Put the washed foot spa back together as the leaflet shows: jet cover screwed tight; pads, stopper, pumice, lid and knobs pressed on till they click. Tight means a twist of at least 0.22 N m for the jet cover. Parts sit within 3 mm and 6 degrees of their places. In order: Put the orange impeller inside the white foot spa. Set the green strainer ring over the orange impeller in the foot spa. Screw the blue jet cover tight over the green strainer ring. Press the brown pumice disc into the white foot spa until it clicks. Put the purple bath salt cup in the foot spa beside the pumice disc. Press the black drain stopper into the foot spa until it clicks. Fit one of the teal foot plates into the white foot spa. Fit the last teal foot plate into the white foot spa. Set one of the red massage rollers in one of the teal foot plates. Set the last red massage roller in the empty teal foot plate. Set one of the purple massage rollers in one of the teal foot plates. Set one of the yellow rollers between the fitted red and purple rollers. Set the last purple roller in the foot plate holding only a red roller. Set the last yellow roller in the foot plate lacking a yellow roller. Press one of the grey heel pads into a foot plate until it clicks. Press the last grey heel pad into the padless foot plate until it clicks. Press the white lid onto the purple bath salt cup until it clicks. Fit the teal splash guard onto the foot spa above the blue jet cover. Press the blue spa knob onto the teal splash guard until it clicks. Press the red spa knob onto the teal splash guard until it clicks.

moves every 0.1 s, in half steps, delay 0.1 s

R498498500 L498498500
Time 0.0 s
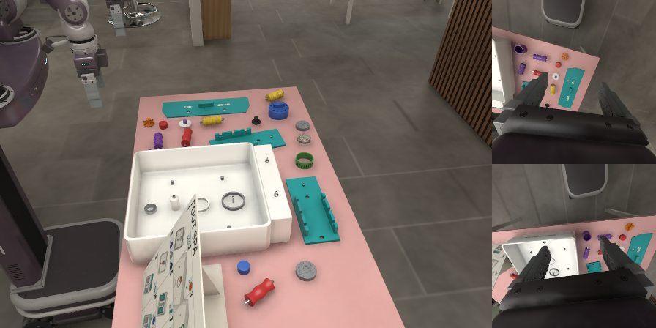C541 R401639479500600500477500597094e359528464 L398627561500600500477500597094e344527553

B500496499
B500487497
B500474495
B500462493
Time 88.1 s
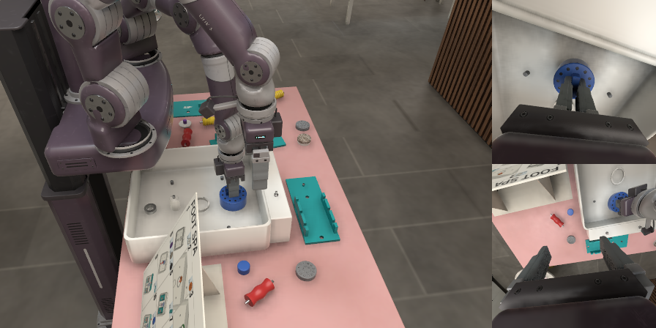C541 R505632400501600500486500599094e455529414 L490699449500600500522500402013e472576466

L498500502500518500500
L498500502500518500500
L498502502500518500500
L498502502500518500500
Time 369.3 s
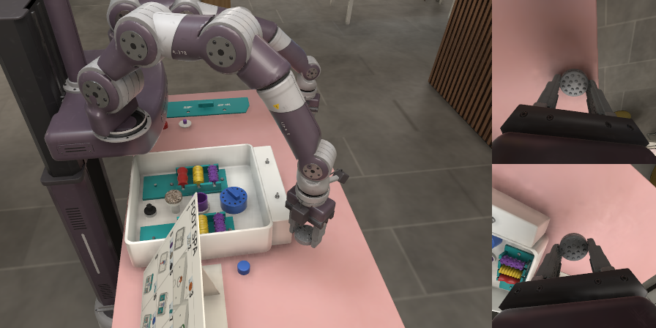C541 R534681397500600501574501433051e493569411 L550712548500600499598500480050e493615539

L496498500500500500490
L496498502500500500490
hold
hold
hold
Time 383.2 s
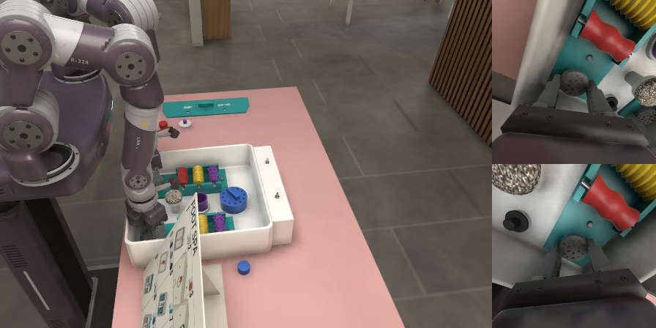C541 R439705413500600500580500440051e447579416 L431703463500600499547499412050e439577458

R500502502
R500502502
R500502500
R498502500
R500504500
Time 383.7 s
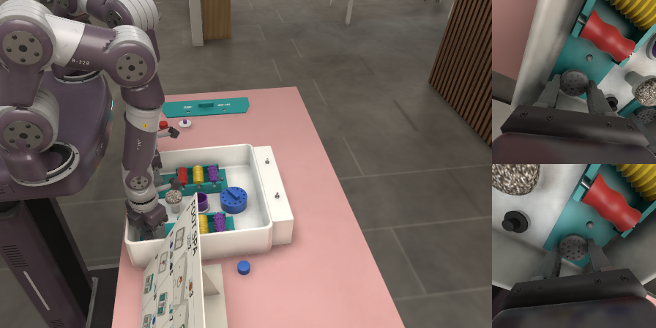C541 R439706413500600500580500440051e447579416 L431703463500600499547499412050e439577458

hold
hold
hold
hold
hold
hold
hold
R500500500
hold
R500498500
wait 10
L498500498
hold
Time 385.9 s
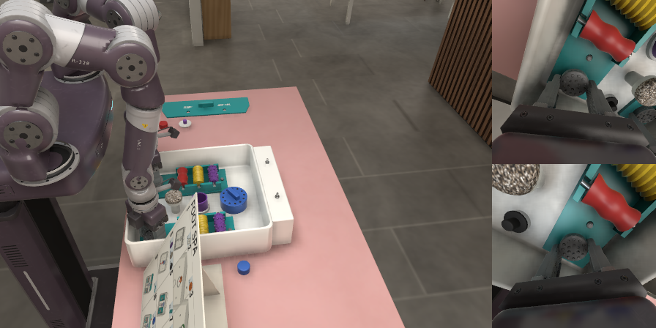C541 R439706413500600500580500441051e447579416 L431703463500600499547499412050e439577458

L500500498
L502502498
hold
L500502500
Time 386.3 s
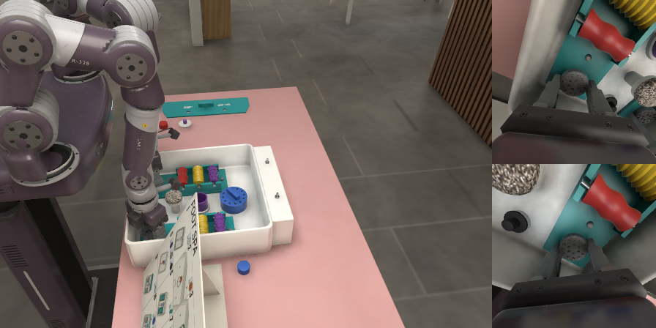C541 R439706413500600500580500441051e447579416 L431703462500600500547500412050e439577457

hold
L500502500
L500502500
L498502502
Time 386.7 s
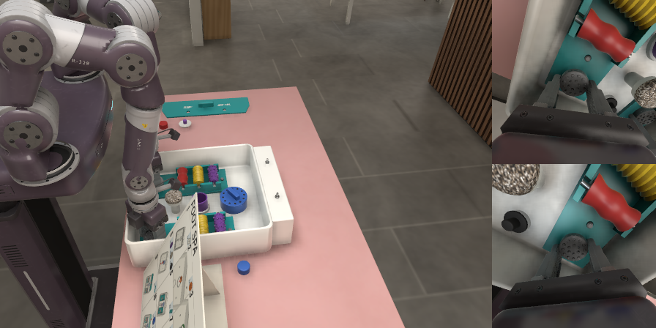C541 R439706413500600500580500440051e447579416 L431704462500600500547500412050e440578457

L498502502
hold
L500502500
hold
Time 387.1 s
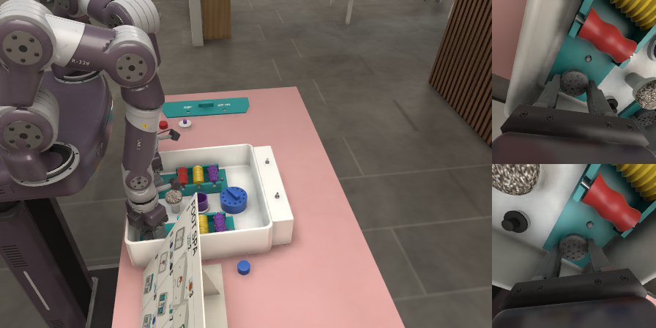C541 R439706413500600500580500440051e447579416 L431705462500600499547499412050e440578457

hold
L498502502
hold
L498502500
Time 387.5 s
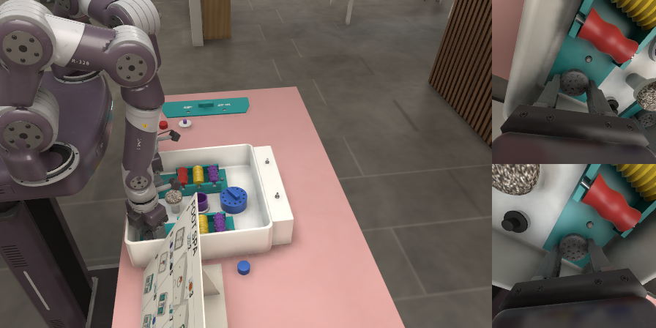C541 R439706413500600500580500440051e447579416 L431705463500600499547500412050e440579457

L498502500
L498502500
L498504500
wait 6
L498502500
L498500500
L498498500
L498498502
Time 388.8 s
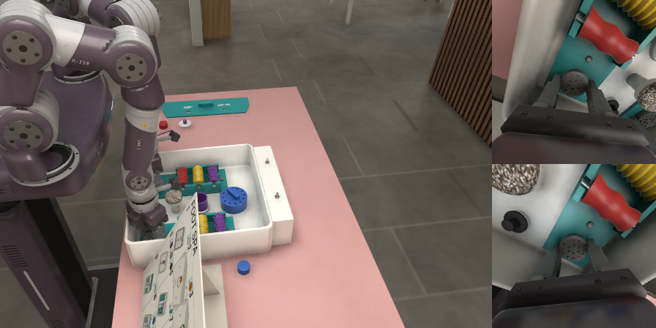C541 R439706413500600500580500440051e447579416 L431706462500600499547500412050e440579457

L498496502
hold
L498498500
hold
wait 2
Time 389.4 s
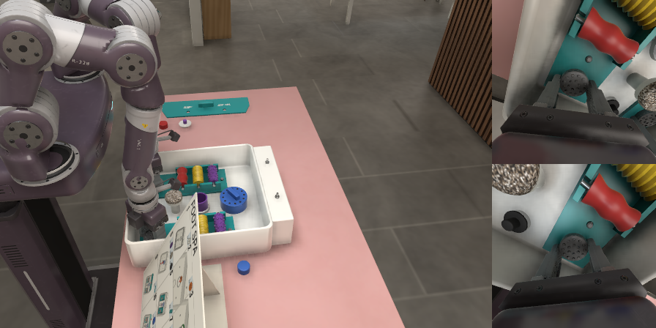C541 R439706413500600500580500440051e447579416 L431705463500600499547500412050e440579457

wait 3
R500496502500500500515 L498498500500500500514
R500496502500500500508 L498498500500500500509
hold
R496500500
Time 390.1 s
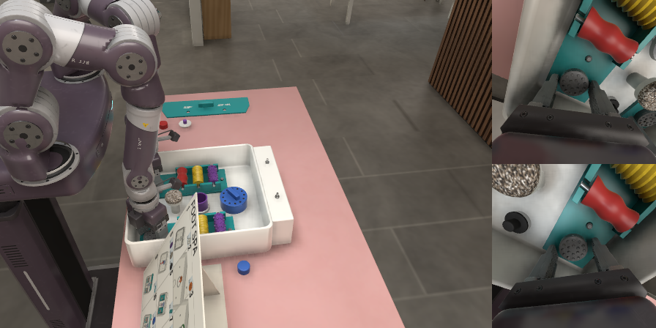C541 R440706413500600500580500441066e447579416 L431705462500600500547500412059e440579457

hold
hold
hold
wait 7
R498494500 L500494502
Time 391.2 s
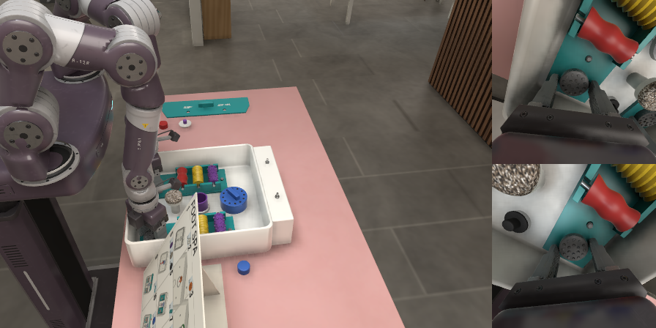C541 R440706413500600500580500440059e447579416 L431705462500600500547500412059e440579457

R498490500 L500486500
R498488502 L498476500
R496484502 L500466500
R496476502500502500500 L504452502
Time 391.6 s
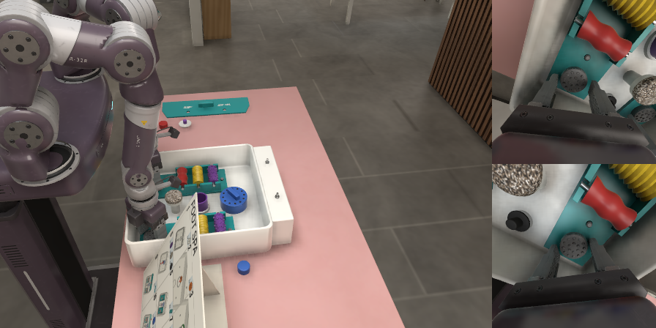C541 R439703413500600500580500440059e446576416 L431700462500600499547500412059e438574458

R500468504 L506440504
R502460504 L506432508500498500500
R502452504 L506432514500496500500e481432530
R506446504 L507444524502490500500
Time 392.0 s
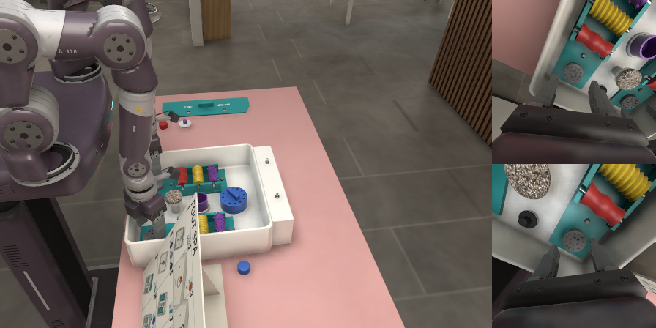C541 R440696414500600500580500440059e444570415 L433688464500600499548499412059e435563462

R510446504 L507464536502484500500
R518450506500496500500 L507482546500478500500
R526456509500492500500 L507492552500474500475
R534468511498490500500 L509498558500472500500
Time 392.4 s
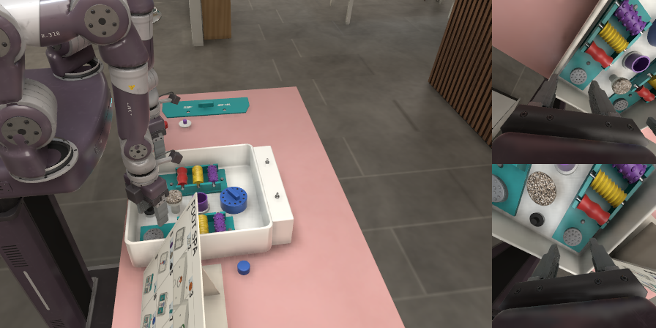C541 R444683415500600500582500442059e439556414 L435681474500600499562499421058e435554474

R540478511498486500491 L509500560502472500500
R548486509500482500500 L507500558502472500500
R552492509500482500500 L505498558502472500500
R552498511500480500500 L505500558502472500500
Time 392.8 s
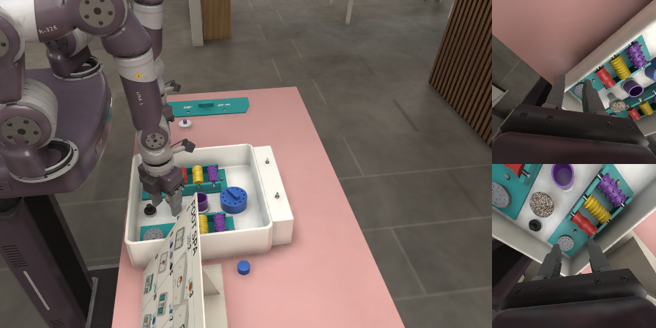C541 R454680418500600500588500453050e441554413 L437680487500600499577499436034e438553487

R552500511500480500500 L503502558502472500500
R552498509500480498500 L503506560502470500500
R552496509500480498500 L505510560502470500500
R554496509500480498500 L503512560502472500500
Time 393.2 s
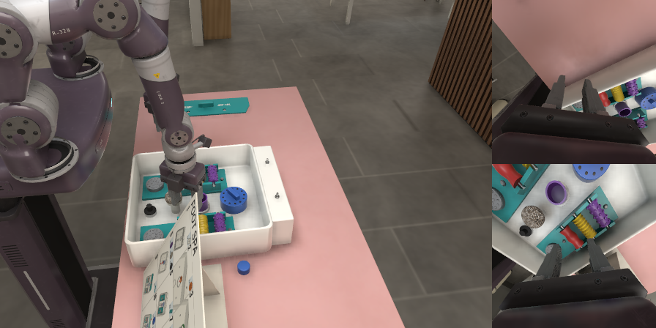C541 R466680420500600500595500467050e445556414 L438682500500600499589500455034e439555501

R554496509500480500500 L501514560502472500500
R554494509500480500500 L503516562502472500500
R554496509500480498500 L505518564502472500500
R552498505500480498500 L505520562502472500500
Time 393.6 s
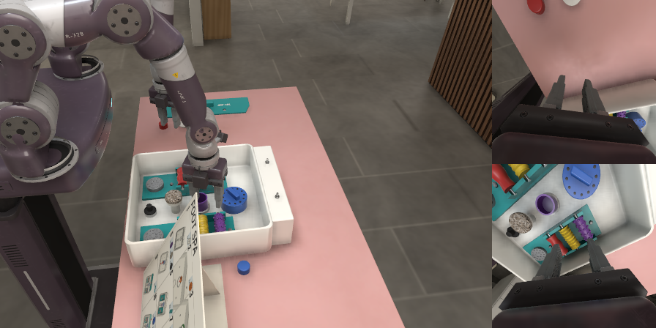C541 R479679422500600500598500483050e450559414 L439685514500600499597500475034e439558515

R548498499500480498500 L505520562502470500500
R544498491500482498500 L505518562502470498500
R538500479500482500500 L505516562502472498500
R533502465500484500500 L505516562502472500500
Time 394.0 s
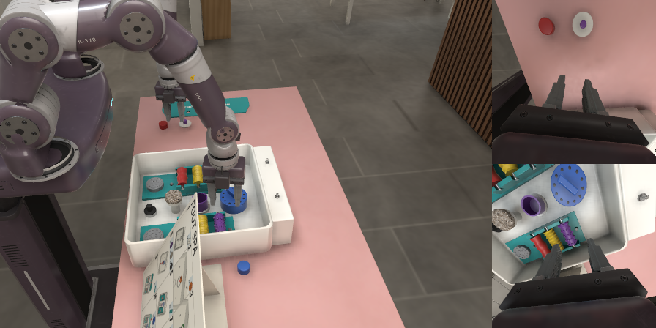C541 R489679420500600500600500498050e455562412 L440690529500600499600500497034e436563527

R527504455500486498500 L507516562500472500500
R525504447500486498500 L507518558500474500500
R521504442500486500500 L503520550500476498500
R517506442500488500500 L503524542502480498500
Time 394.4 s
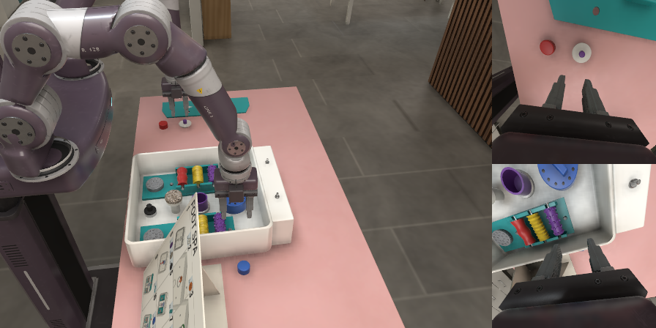C541 R495681409500600500600500509050e458564405 L442694542500600500599500517034e434568535

R513508448500490498500 L501528532500486498500
R513506454498492498500 L500534522
R511506460 L500538516
R505506468500498500500 L500536514
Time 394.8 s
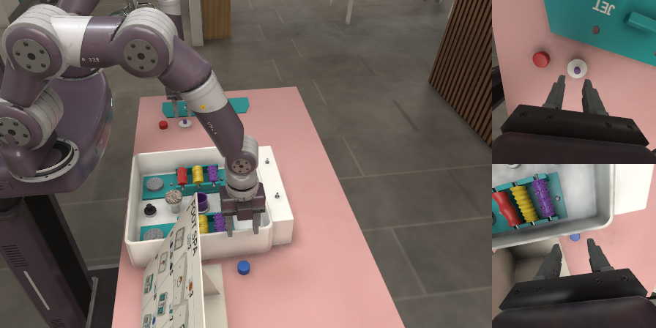C541 R499683399500600500599500515050e461567399 L442702547500600500597500523034e434576540

R501504476 L500530510
R498502486 L498520506
R498502492 L498512502
Re530486499 Le518504516
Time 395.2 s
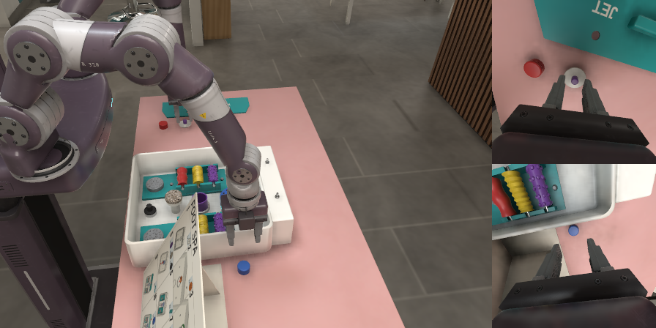C541 R499684396500600501599500515050e461568397 L442707549500600499597500523034e434581541

Re548474499 Le520498516
Le520498516
Le520498516
Le520498516
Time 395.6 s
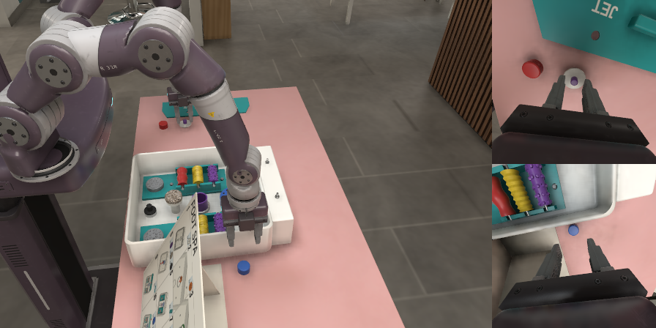C541 R499684395500600500599500515050e467564397 L443707549500600500597500523034e434581541

Le520498518
Le520498518
L498500498e520498516
Le520498516
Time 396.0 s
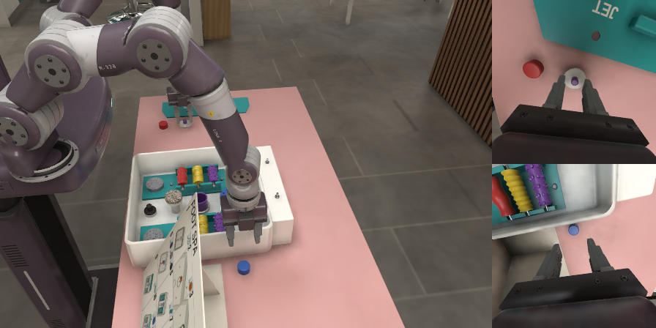C541 R499684395500600500599500515050e467564397 L442707549500600500597500523034e434581541

Le520498516
Le520498516
Le520498516
Le520498516
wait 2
R498504498
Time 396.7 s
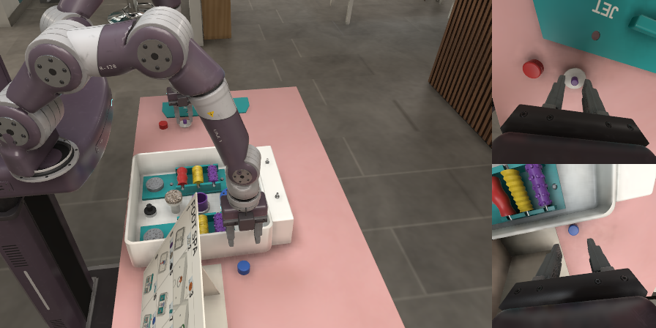C541 R499684395500600500599500515050e467564397 L442708549500600500597500523034e434581541

R496508498 L500500500
R496516498
R496526498
R498536498
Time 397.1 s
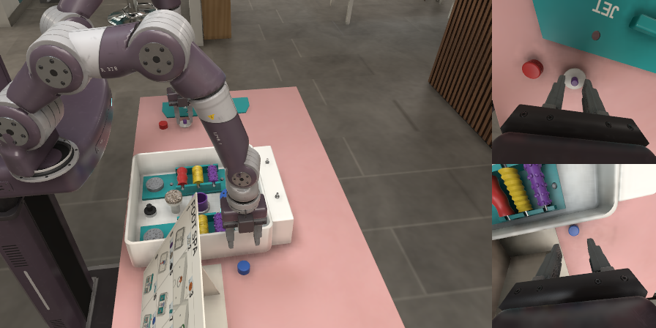C541 R499687395500600500599500515050e468568396 L442708549501600500597500523034e434582541

R500542498 L498500500
R500544500498498498500 L498500502
R498546502
R500546500 L500498500
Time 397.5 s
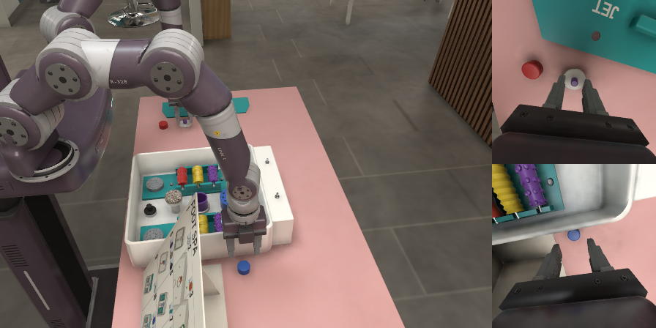C541 R499697395500600500599500516050e472576397 L442708550501600500597500523034e434582541

R500544498
R498536500
R496528500 L498500500502500500500
R494520500
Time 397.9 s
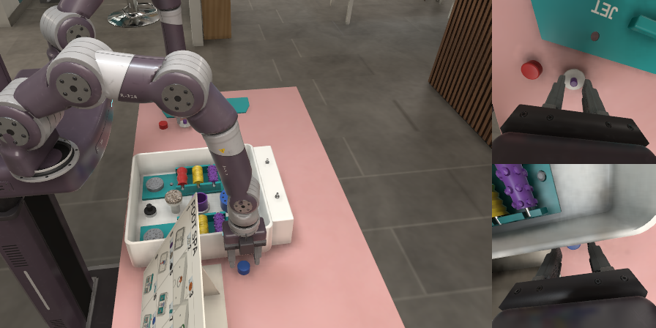C541 R499706395500600500599500516050e474584397 L443708550501600500597499523034e434582542

R496510498 L498498500500500502500e504500500
R498502498e502504500 Le500502496
L498498498
hold
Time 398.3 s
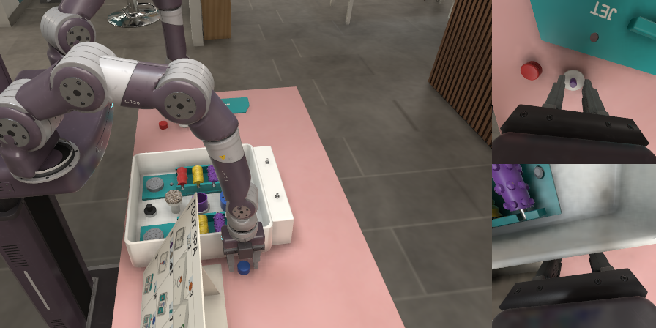C541 R498708395500600499599500516050e474585397 L443708550500600500597500523034e434582541

hold
R500500500
R500502500 L500500498
R500504498 L500502498
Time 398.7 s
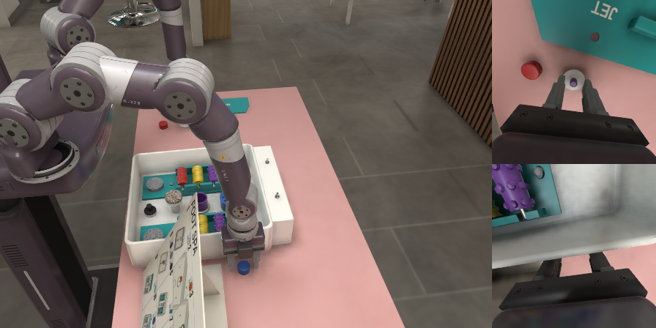C541 R499709395500600499599500516050e474586397 L443708550500600500597500523034e434582541

R498506498 L498502498
R496508498 L498502498
R496508498 L498502498
R496506500 L498502498
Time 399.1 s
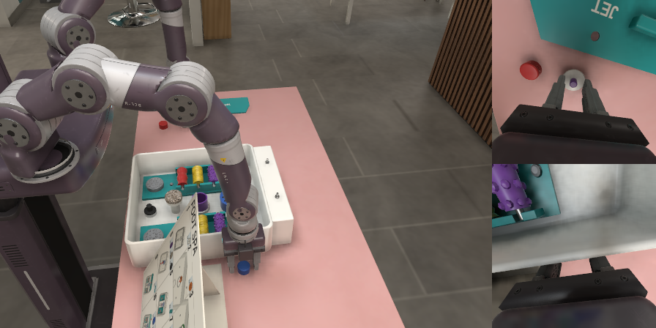C541 R498710395500600499599500516050e474588396 L443709550500600500597500523034e434583541

R498506500 L498502498
R500506500
R500504500 L498500498
R498500500
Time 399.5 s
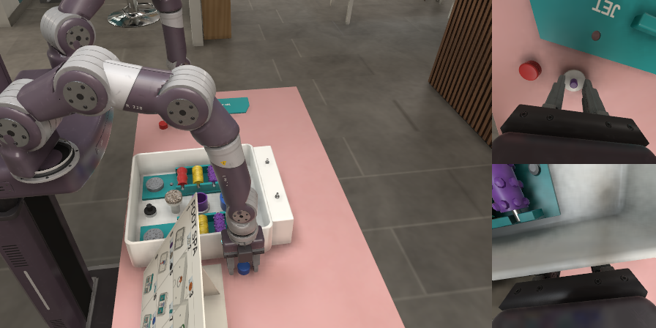C541 R498712395500600499599500516050e475589397 L443710549500600500597500523034e434583541

hold
hold
R498498500500500500492 L498498500500500500492
hold
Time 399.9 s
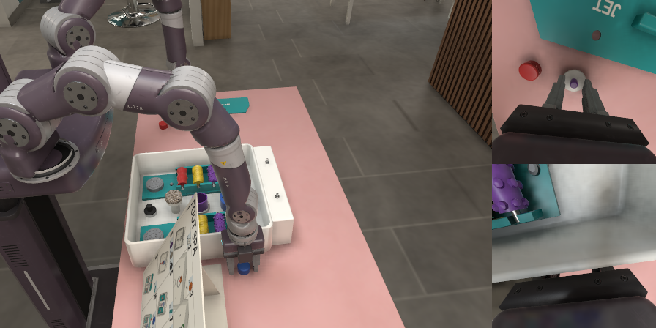C541 R498712395500600499599500516048e475589397 L443710549500600500597500523026e434584541

L498498500500500500492
R498500498500500500492
L498498498500500498492
R498498498500500500492
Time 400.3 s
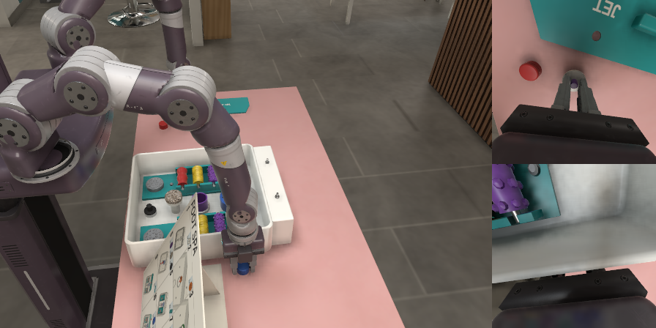C541 R498712395500600499599500516034e475589397 L443710549500600500597500523013e435583541

L498498500500500500495
L500498500
L500498500500500500495
R498498500500500500492
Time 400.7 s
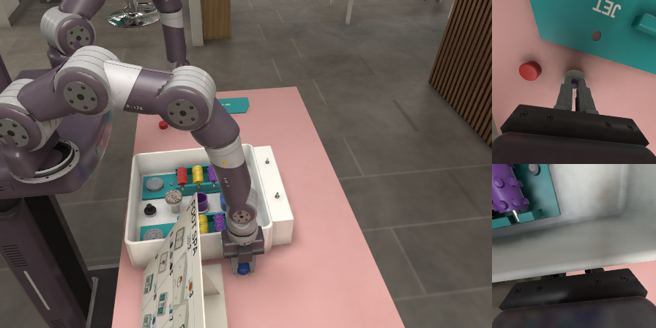C541 R498712395500600499599500516031e475589397 L443710549500600500597500523013e435583542

hold
L498498498
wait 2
R500494500 L498494500
R502486500 L498486500
R502474498502500500500 L498476498
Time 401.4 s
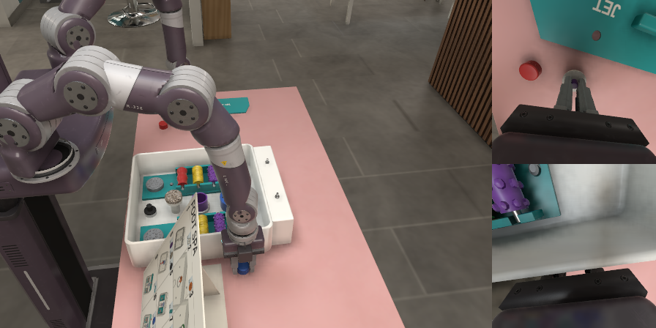C541 R498711396500600499599500516031e474588397 L443709549500600500597500523013e434582541

R502464496 L498466496
R502452496 L500456492
R504440494 L500450484
R508432492 L503454472
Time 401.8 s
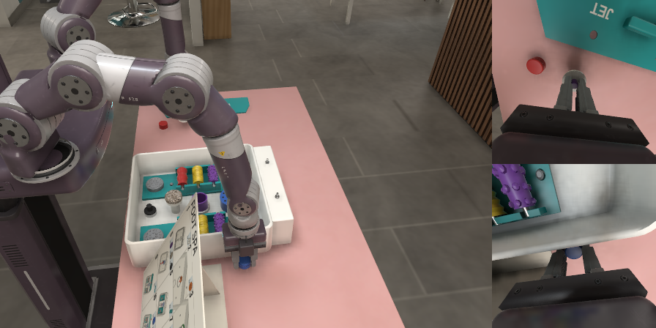C541 R499704395501600500599499516031e473582396 L443702549500600500597500523013e433576540

R512424492 L507458458
R512424492500498502500 L511462444
R512430494500496502500 L513466436e509468448
R514444496500490500500 L513470434e507472444
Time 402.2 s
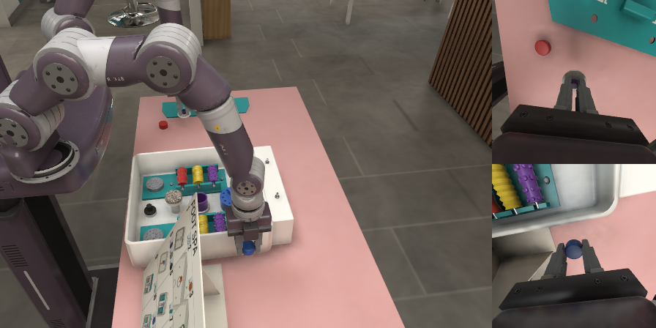C541 R502686394500600500599500517031e468566396 L445692538500600501597500523013e435565528

R516460498500484500500 L511470434
R518476498500480500500 L509468434
R518490498500476500500 L510468432
R518498496502474500500 L512470430
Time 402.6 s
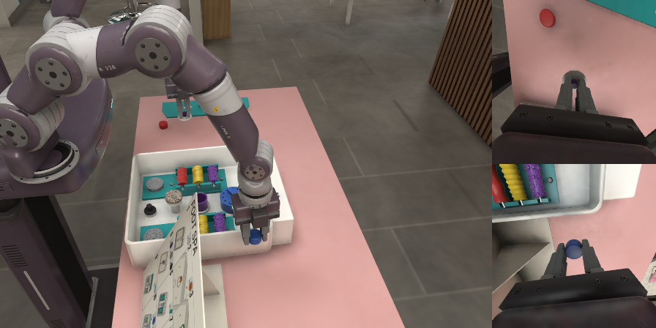C541 R506679393500600500595500530031e467564396 L448685524500600501597500523013e435558516

R520498496502472500500 L514474428
R520496496500472500500 L512480428
R520496496498474498500 L512486432
R518496498500474498500 L512488432
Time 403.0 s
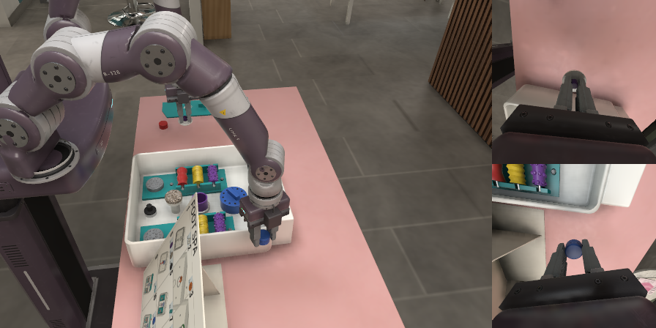C541 R511678392500600501587500549031e469566395 L451680508500600501597500523013e436554503

R518494498500472500500 L516490428
R518494498500472500500 L518496428
R518498500500474498500 L520502428
R518498500500474500500 L520504430
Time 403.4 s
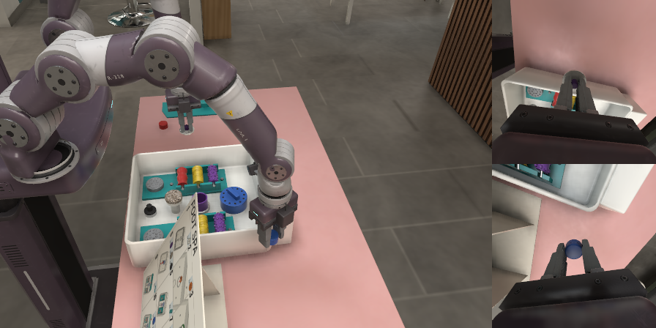C541 R515678392500600501574500567031e470568395 L455678493500600501597500523013e437554491

R520496500500472500500 L520502430
R518496500500472500500 L518500428
R518496500500474498500 L518500426
R520496500500474498500 L516500426
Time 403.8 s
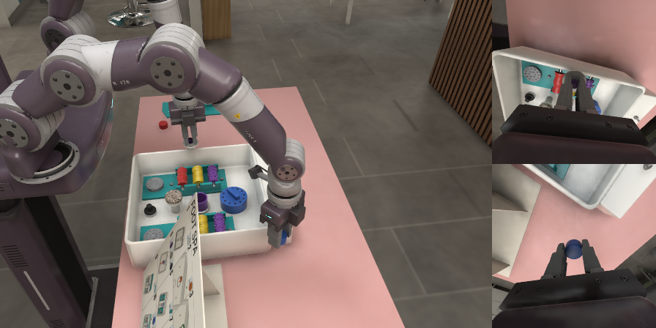C541 R520678392499600501558500581031e472571395 L459679477500600501597500523013e438555480

R522496500500472498500 L516502426
R518498500500472500500 L516506426
R518498500500474500500 L516510428
R518496502500474500500 L516516430
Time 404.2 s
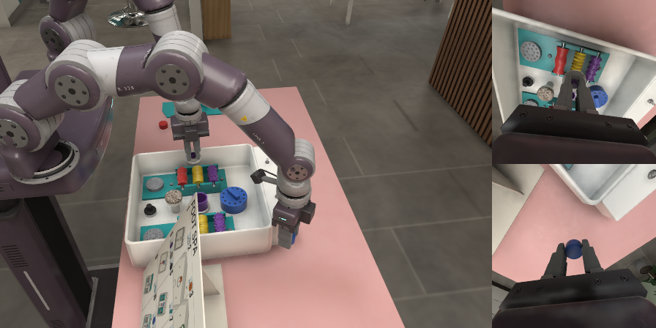C541 R524677392500600501542499591031e473573395 L463680463500600501597500523013e438557472

R520494502500472498500 L514524432
R518496500500472498500 L511528442
R518496498498474500500 L507528454
R520498500498474500500 L507530468
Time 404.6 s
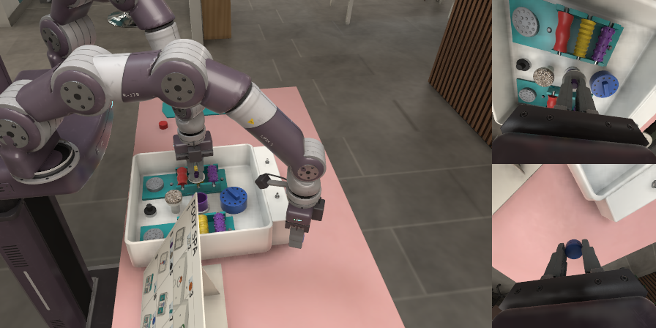C541 R530677392500600501519499598031e475578395 L466685447500600501597500523013e440566461

R518498500500474500500 L506528480
R516498500500476498500 L502524490
R514498500500480498500 L500518496
R508496502500486500500 L498512500
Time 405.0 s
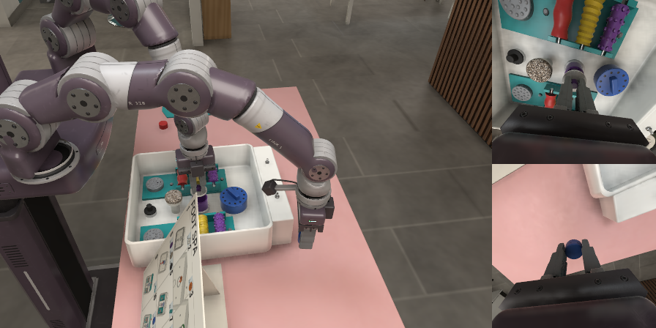C541 R534677391500600500500500600031e476582395 L467691443500600500597500523013e442571458

R504496502500492500500 L498508500
hold
hold
hold
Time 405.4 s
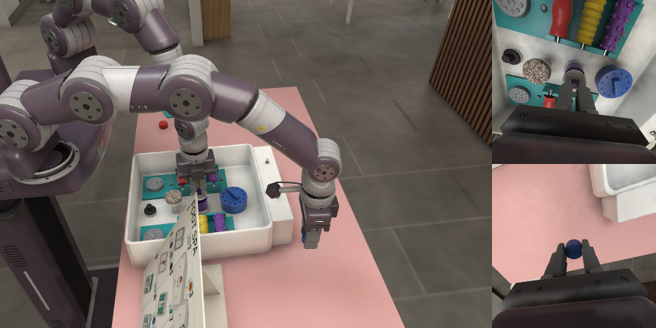C541 R535677391500600500495500600031e477583395 L467693443500600500597500523013e442572458

hold
R498496502
L498498504
R496496502
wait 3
